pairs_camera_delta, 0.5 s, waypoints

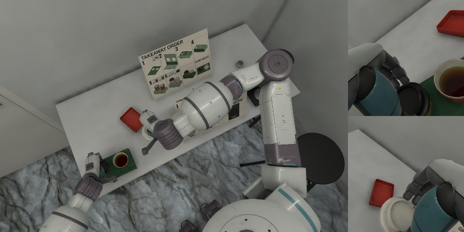R -103 60 998, -1 35 94, -54 -79 29, 63, tips 21 16 153, 29 100 154, 6 101 155. L -365 256 1106, -1 35 94, 42 85 -32, 63, tips 22 -17 153, 30 -98 154, 5 -102 155. Base. Camera 2030, 1 -35 -94

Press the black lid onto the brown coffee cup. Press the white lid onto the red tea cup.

R: position x=+0 y=+0 z=+0 grip=-15 thumb thumb_x=+0 thumb_y=+10 thumb_z=-1 index index_x=+0 index_y=-4 index_z=+0 middle middle_x=+0 middle_y=-7 middle_z=-1 | L: position x=+0 y=-1 z=-3 grip=-15 thumb thumb_x=-1 thumb_y=-9 thumb_z=-1 index index_x=+0 index_y=+3 index_z=-1 middle middle_x=+0 middle_y=+5 middle_z=-1 | base forward=+0 left=+0 turn_left=+0.0
